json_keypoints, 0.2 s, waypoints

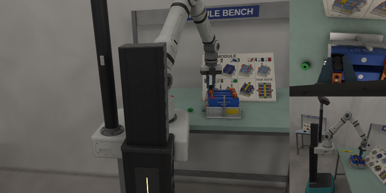R 523 -240 123, 0 0 -100, 14 -99 0, 19. Base. Camera -898 -154 532, 93 20 -31, 19 -98 -6
{"arm": {"points": [522.8, -239.9, 242.7, 520.0, -220.7, 122.7, 525.6, -259.2, 122.7]}, "base": [0.0, 0.0, 0.000]}

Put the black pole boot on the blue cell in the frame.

{"arm": {"points": [522.5, -239.6, 238.0, 521.1, -229.7, 118.0, 524.0, -249.6, 118.0]}, "base": [0.2, -0.1, -0.001]}
